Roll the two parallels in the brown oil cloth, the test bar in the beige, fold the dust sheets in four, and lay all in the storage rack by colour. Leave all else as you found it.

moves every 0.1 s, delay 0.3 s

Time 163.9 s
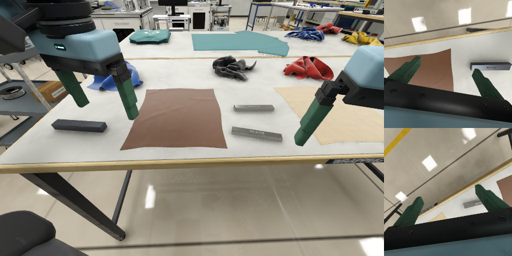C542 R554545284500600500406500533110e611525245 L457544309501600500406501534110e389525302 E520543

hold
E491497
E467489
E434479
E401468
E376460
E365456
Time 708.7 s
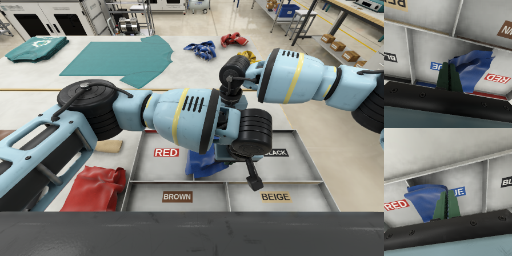C552 R529615337500600491600500499004e592547298 L529615302502598519400501501002e452555302 E500552

R521521500 L520519500500500497500
R520520501 L519518500500500497500
R518518501 L518516500500500497500
R516514501e508502496 L516514499500500497500
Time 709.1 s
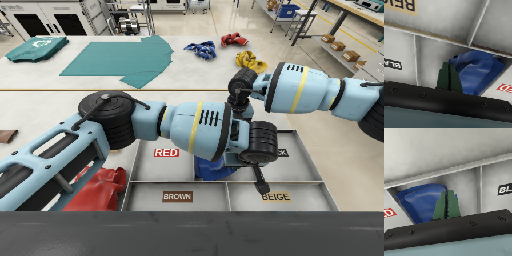C552 R538624337500600491600500499004e597552296 L537624302504598519400504501002e459561300 E500552

R513510500 L513512498
R509505500 L510507499501500498500
R506503500 L506503500
L502501499500500499500
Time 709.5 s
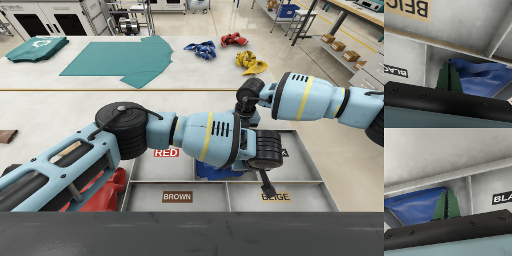C552 R545630337500600491600500499004e601553293 L544630302508598519400508501002e464565297 E500552

hold
L500500500
hold
hold
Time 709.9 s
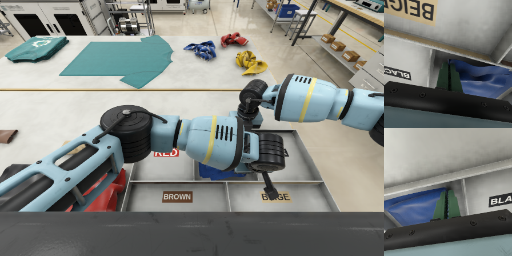C552 R546631337500600491600500499004e602554293 L546631301509598520400509501002e465566296 E500552

hold
R499501500 L499500500
R498501499 L497501500
R496502499 L494502501
R495502499 L492502501e492497503
R496502500 L493502501
R497502500 L495501501
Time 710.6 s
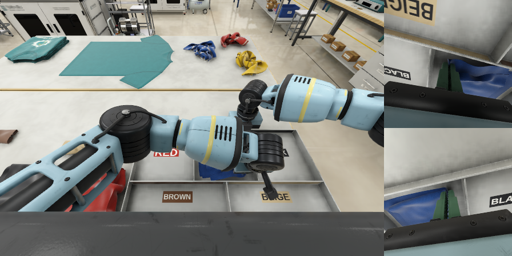C552 R546632337500600491600500499004e601554293 L545631301509598519400509501002e464566297 E500552

hold
R500500500
hold
hold
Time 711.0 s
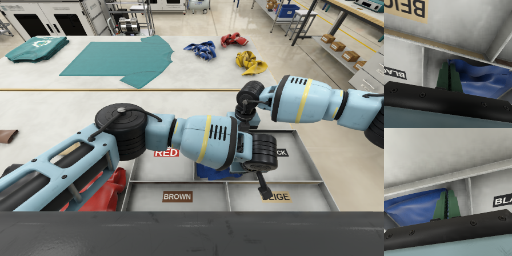C552 R544633337500600491600500499004e600555294 L542632302509598519400509501002e462565298 E500552

L500500500500500500514
L500500500500500500504
R500500500500500500515
R500500500500500500508 L500500500500500500505
hold
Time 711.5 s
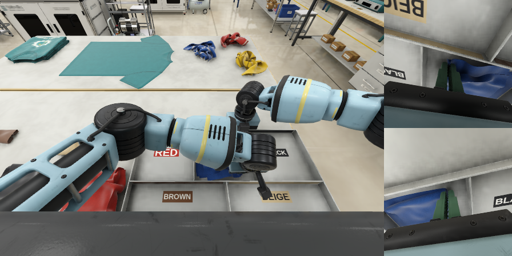C552 R544633337500600491600500499004e600554294 L542632302509598519400509501014e462565298 E500552

hold
hold
hold
hold
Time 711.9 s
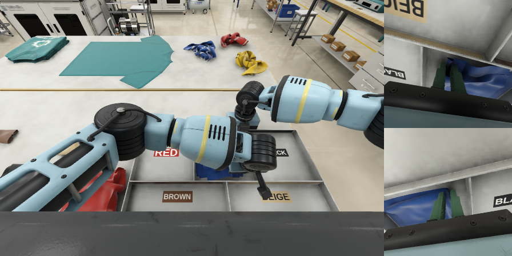C552 R544633337500600491600500499012e600554294 L542632302509598519400509501011e462565298 E500552

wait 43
R500499500500500500503 L500499500500500500506
R500494500 L500494499
R499486501 L500486498
R499472503 L500472497500500500496
R499461504500500500503 L500462495500500500491
R498463503 L499465495
R496472500499500500504 L495474496500500501515e498484504
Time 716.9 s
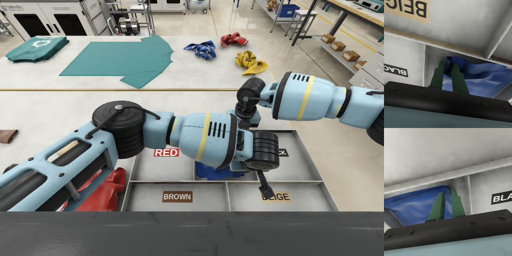C552 R544626337500600491600500499015e601551294 L542626301509598519400509501017e461562298 E500552

R493477499 L489480496500500502500e494485505
R490478499500500500504 L484481496500500502517
R486479498 L477483496499500502500
R482479497500500499504 L472485497499500502504
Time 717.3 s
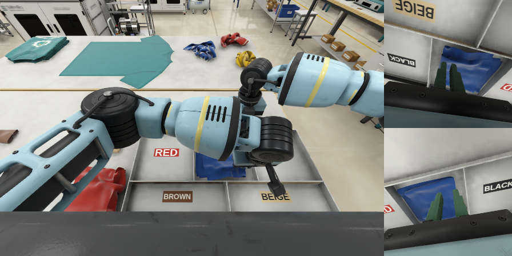C552 R542612338500600491600500499022e601545294 L540613299508598520400508501022e459555300 E500552

R476482496 L467487497500500502500
R473483495500500500504 L462489496500500503504
R472486493 L457490495e464491505
R472489492499500500504 L454491495500500502504
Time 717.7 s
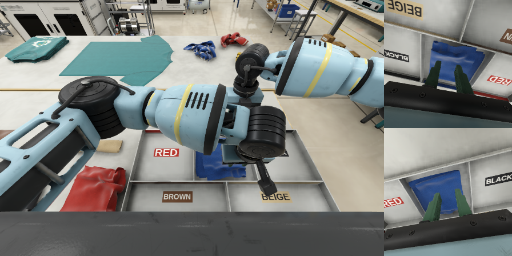C552 R534603337500600491600500499030e596541296 L528606298506598519400506501030e450552303 E500552

R468491491 L450493496500500503500
R466494490500500500500 L450495497
R471497492e479495506 L459497497499500502500
R480499494 L471499498
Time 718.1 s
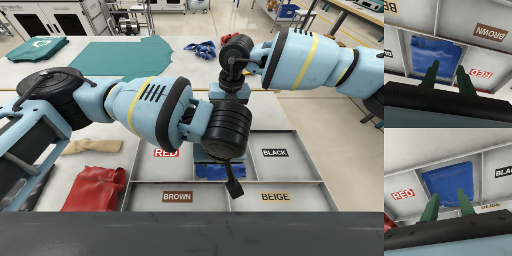C552 R521598333500600491600500499038e588539300 L508602296503598520400502501038e432549305 E500552

R491500497 L485500499
R498501499500500500505 L496500500500500501505
hold
R500500500500500500497
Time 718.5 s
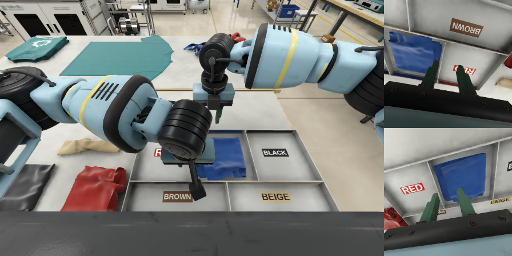C552 R512598331500600491600500499038e581538302 L495601295501598519400501501038e420549304 E500552

R500500500
L500500500500500500505
L500500500500500500497
hold
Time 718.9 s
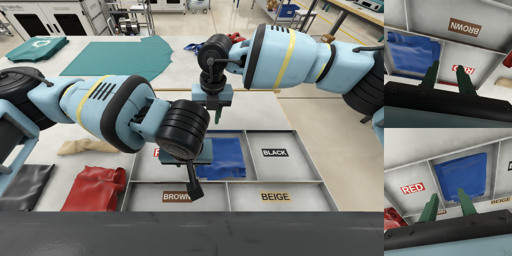C552 R512598331500600491600500499040e581538302 L495601295501598519400500501043e420548304 E500552

hold
B499501500
B498504500
B496509500
B494514500
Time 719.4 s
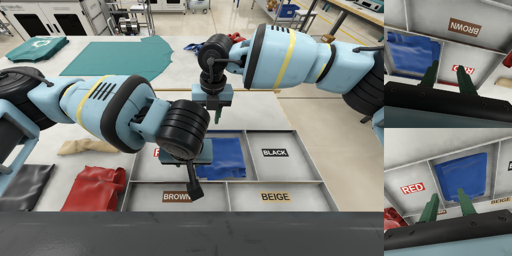C552 R512598331500600491600500499040e581538301 L495601295500598519400500501040e420548303 E500552

B491519500
B489523499
B488526499
B487529499
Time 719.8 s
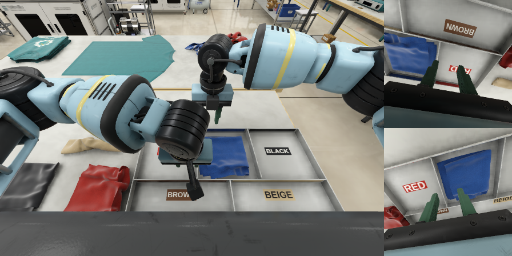C552 R512598331500600491600500499040e581538301 L495601295500598519400500501040e420548303 E500552

B485532500
B484534500
B483536500
B483537499
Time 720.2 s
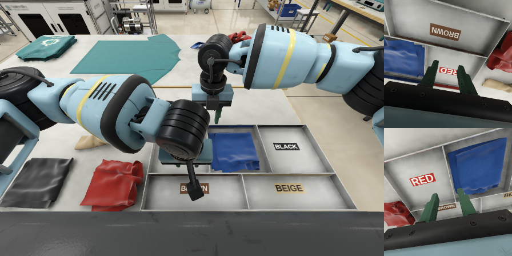C552 R512598331500600491600500499040e581538301 L495601295500598519400500501040e420548303 E500552

B483537499
B483537499
B483536499
B484535499
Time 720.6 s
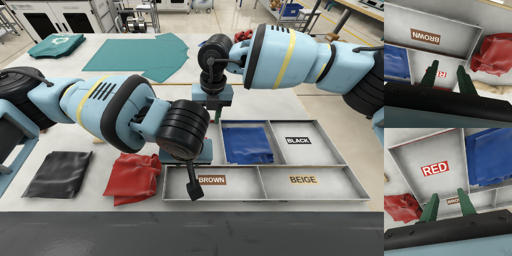C552 R512598331500600491600500499040e581538302 L495601295501598519400500501040e420548304 E500552

B485533500
B486530500
B488526500
B490523499
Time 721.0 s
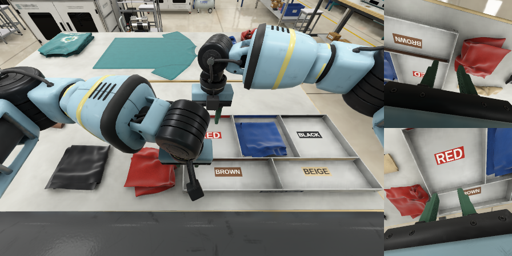C552 R512598331500600491600500499040e581538302 L495601295501598519400500501040e420548304 E500552

B491519499
B493515500
B495510500
B497505500
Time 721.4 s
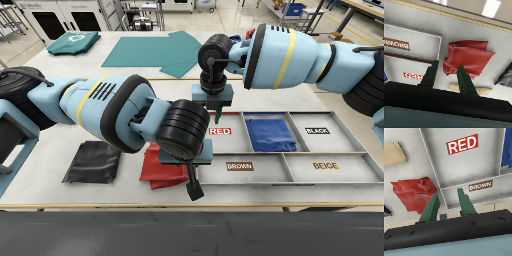C552 R512598331500600491600500499040e581538302 L495601295501598519400500501040e420548304 E500552

hold
hold
hold
hold
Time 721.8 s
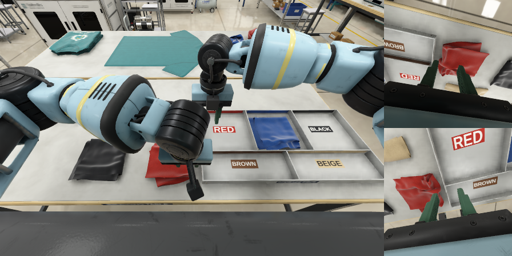C552 R512598331500600491600500499040e581538302 L495601295501598519400500501040e420548304 E500552

hold
R496504500 L500504500
R491510500499500500503 L500508501500500500503
R484518500498500500500 L499515503501500500500
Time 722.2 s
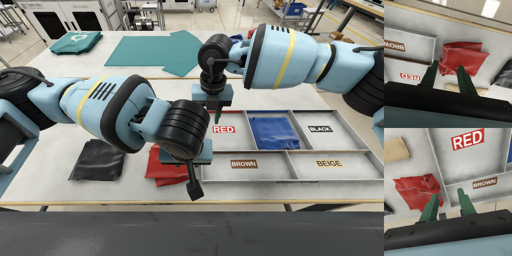C552 R512598331500600491600500499040e581538302 L495601295501598519400500501040e420548304 E500552

R478523501497499500495 L499520504501500500493
R475525501497499500500 L499522504501499500500
R475525500497500501500 L500522504502499500500
R477526500498500501500 L500522503
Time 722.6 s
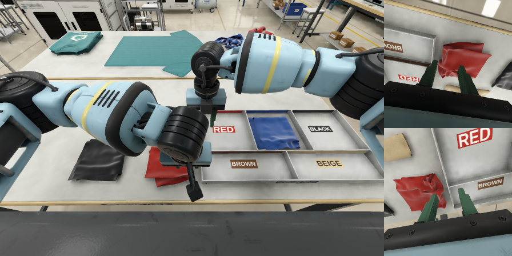C552 R506605331500599488600500500037e574542303 L495607296500598520400500501036e420552303 E500552

R479526500498500500497 L499520503501500499500
R484521501498500500500 L499516502501500499500
R489514501 L499510501501500500503
R495506501 L500505500
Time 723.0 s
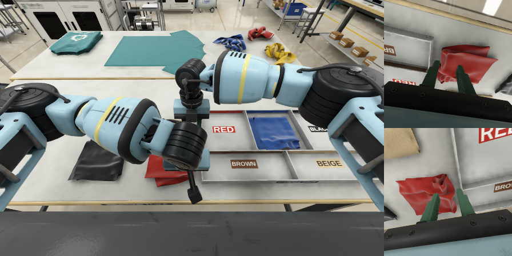C552 R496616331500599484600500500034e563549304 L494617298500598522400500500036e419557302 E500552

L501502500500500500496
L500500500
hold
hold
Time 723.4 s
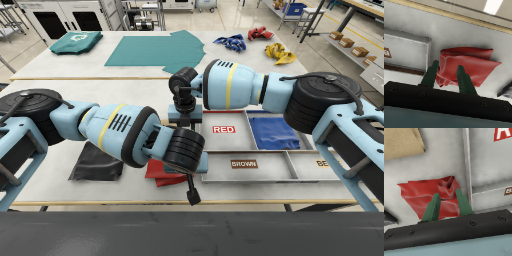C552 R493620332500599483600500500034e559552304 L494619298500597523400500500038e419559302 E500552

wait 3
R500505499 L500504501
R501510499 L500509502499500500503
R502516500 L501517503e501506499
R502521501 L502522504498500500494e502508499
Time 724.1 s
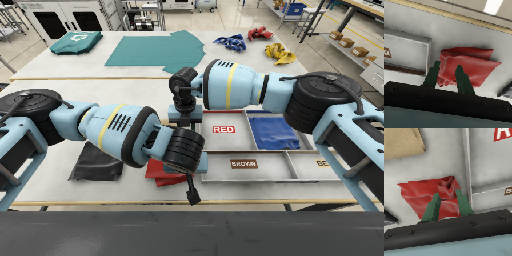C552 R493620332500599483600500500034e560552304 L494619298501597523400501500033e419559302 E500552

R503525499499499500500 L502525504498500500500
R504525499 L502523505498500500500
R502518499500500500500 L501517504498500500500
R500512499 L501512502499500500497
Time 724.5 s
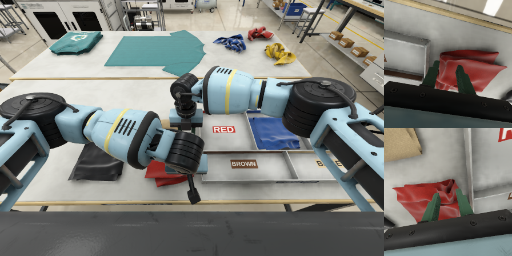C552 R494627331500598483600500500034e559557303 L495627299500598520400500500030e420563301 E500552

R500506500 L500506500500500500496
R500503500
L500500500500500500503
hold
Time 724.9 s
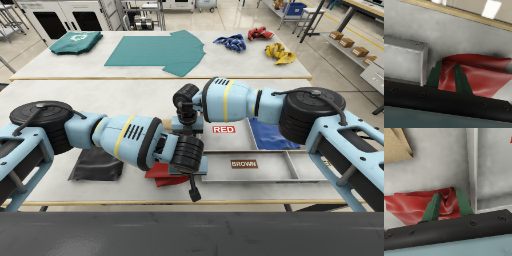C552 R494634331500598482600500500034e559560303 L495634301500598518400500500026e420566300 E500552

hold
hold
hold
R500501500 L500501500
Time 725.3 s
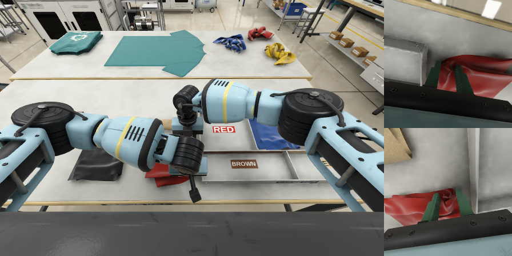C552 R494635331500598482600500501034e559560303 L495634300500598518400500500029e420566300 E500552

R500502500 L500502500
R500503500 L499504500
R500504500 L499504500
R500504500
L500504500
hold
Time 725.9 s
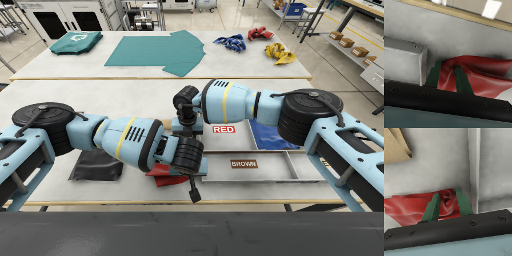C552 R494635331500598482600500501034e558560303 L495635301500598518400500500029e420567301 E500552

L499503500
R500504500500500500495 L499503500499500499495
hold
R501503500
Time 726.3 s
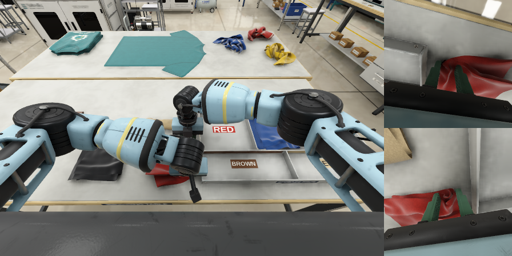C552 R494635331500598482600501501034e559560303 L495635301500598519400500500030e420567301 E500552

L500503501500500500500
R502503500500500499496 L500503501500500500496
L500503500
hold
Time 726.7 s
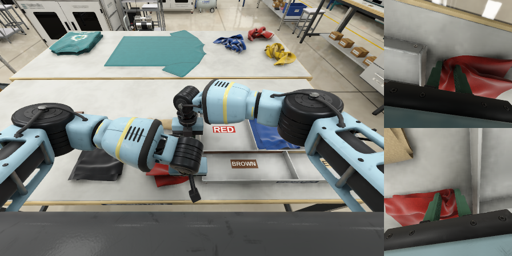C552 R494635331499598483600501501029e559560303 L495635301500598518400500500026e420567300 E500552

hold
R501504500499500499494 L500503500500500500494
hold
hold
hold
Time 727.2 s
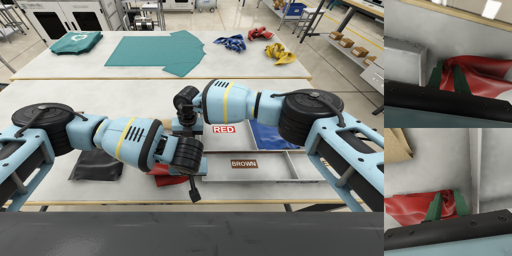C552 R494635331499598483600501501021e559560303 L495635301500598518400500500019e420567300 E500552

R502503500500500499496 L501503500500500499495
hold
hold
R501504500 L500503500499500500500
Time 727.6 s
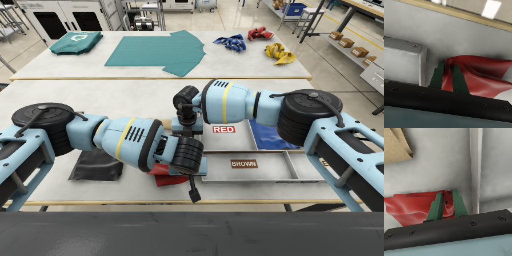C552 R494635331499598482600501501018e558560303 L495635301500598519400500500016e420567301 E500552

R501504500500501500494 L500503500499500500494
hold
R502504500500500499500
hold
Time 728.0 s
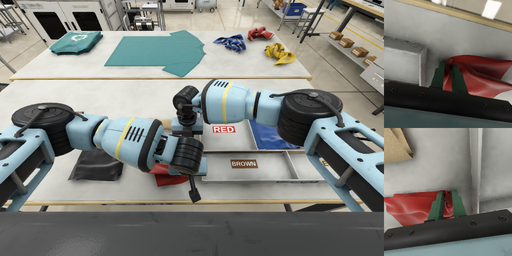C552 R494635331499598482600501500013e559560303 L495635301500598518400500500012e420567301 E500552

R501504500500500499495 L501503501500500500495
L501503501500500500504
hold
hold
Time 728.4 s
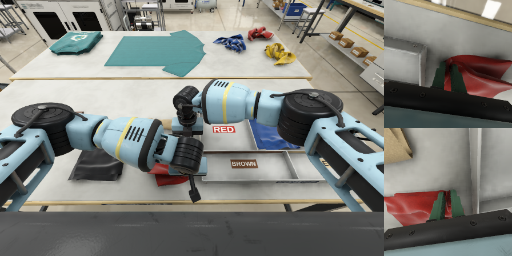C552 R494635331500598482600500500009e559560303 L495634301500598518400500500010e420567301 E500552

R501503500500500500497 L500503500500500499490
hold
R501504501
L500504500499500500497
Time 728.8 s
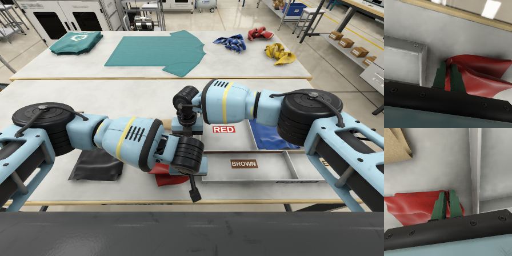C552 R494635331499598482600501500007e559560303 L495634301500598519400500500011e420567301 E500552

hold
L501504500
hold
L500503500
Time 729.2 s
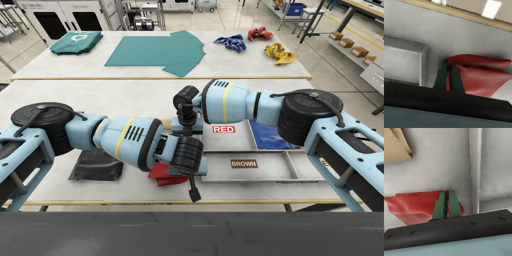C552 R494635331499598482600501500007e559560303 L495634301500598518400500500007e420567301 E500552

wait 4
R502503500
hold
R501504501
hold
hold
hold
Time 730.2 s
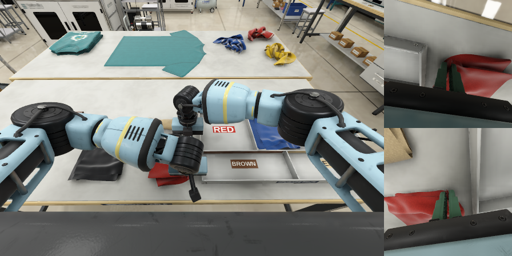C552 R494635331499598482600501500006e559560303 L495634301500598518400500500007e420567301 E500552

hold
hold
hold
hold
hold
L501504500
hold
hold
L500503500
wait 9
L501504500
hold
hold
L500503500
hold
hold
hold
hold
hold
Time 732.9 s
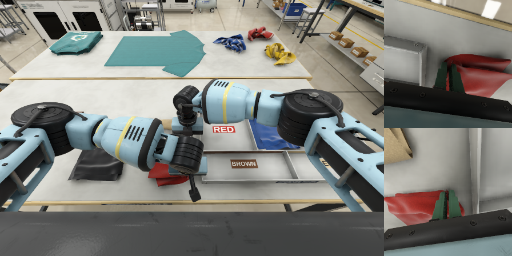C552 R494635331499598482600501500006e559560303 L495634301500598518400500500007e420567301 E500552

hold
hold
hold
hold
L501504500
hold
hold
L500503500
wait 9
R502498500 L500499500
R502492501501500499500 L500492500
R500483503501500499490 L499483500
R499476503501500499500 L497477500
R499478502 L497480500
R499485501501500500500 L499487499
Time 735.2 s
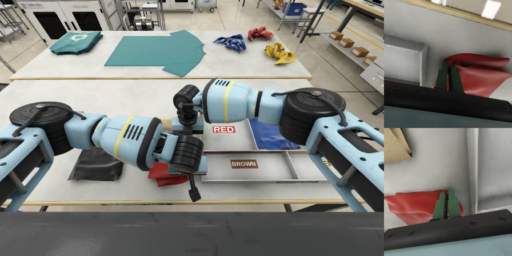C552 R495632331500599483600500500005e559558303 L495631300500598518400500500004e419565301 E500552

R500493501 L500494499499500500490
R500498501 L500498500
hold
hold
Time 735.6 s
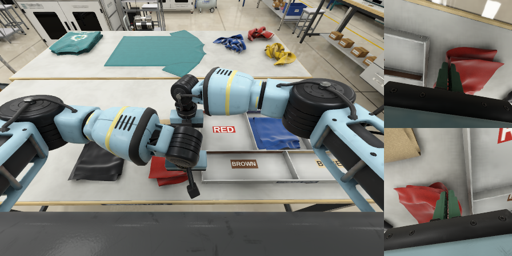C552 R494624332501599484600500501005e560554304 L494624301500598518400500500004e418562301 E500552

hold
hold
R499496501 L499496499
R498490501501500500500 L498490499
R496481501 L495481499e494486501
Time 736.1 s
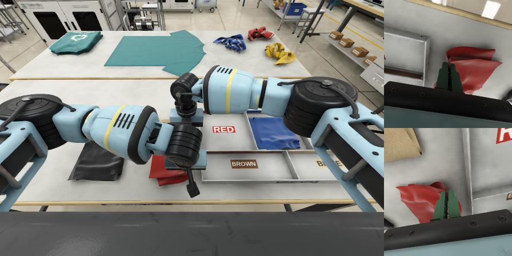C552 R494624332501599484600500500005e560554304 L494624301501598518400501500003e418562301 E500552

R495476501501501500500 L493475500e492482501
R493473502502501500500 L493472500e491482501
R492473501 L493473500
R491472501501500501500 L492472501500501500500
